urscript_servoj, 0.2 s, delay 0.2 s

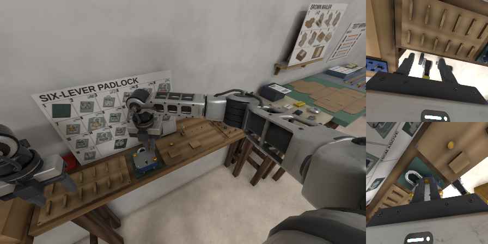R joints 73 19 -81 78 -107 90 -92, 496 -68 61, 0 0 -100, -50 -86 0, 13. L joints 100 49 -114 110 -89 73 -117, 411 207 92, 0 0 -100, 6 -100 0, 61. Torso joints 405. Base. Camera 117 -36 488, 70 -32 -64, -42 -91 0
servoj([1.2700, 0.3333, -1.4102, 1.3600, -1.8610, 1.5690, -1.6107]) # right
rq_move(224) # right
servoj([1.7477, 0.8555, -1.9885, 1.9280, -1.5580, 1.2675, -2.0355]) # left
rq_move(113) # left
set_torso([0.405])
set_base([0.000, 0.000, 0.0000])

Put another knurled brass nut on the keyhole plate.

servoj([1.2237, 0.3243, -1.3417, 1.3580, -1.9155, 1.6096, -0.6646]) # right
rq_move(255) # right
set_base([0.000, 0.000, -0.0002])
